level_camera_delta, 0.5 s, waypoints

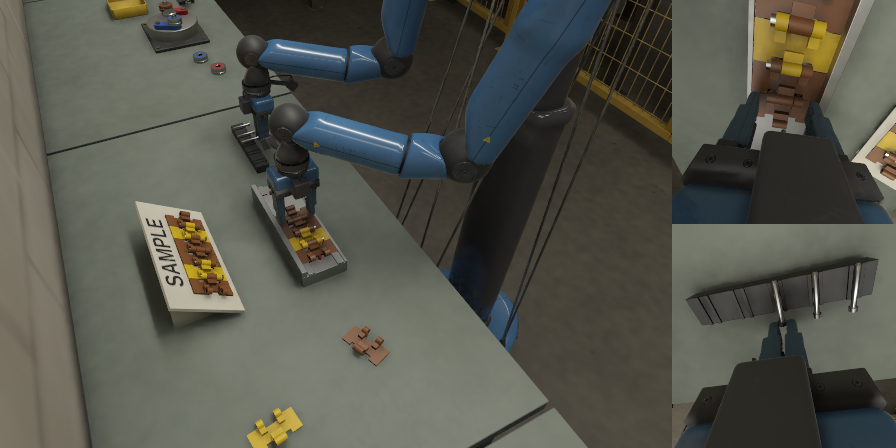R -188 756 1071, 0 100 0, -44 0 90, 9. L -84 739 761, 0 100 0, -90 0 -44, 58. Base. Camera 797, 0 71 70, 100 0 0

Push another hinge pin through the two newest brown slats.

R549468427501500499491 L494483382499496500500 B500500500
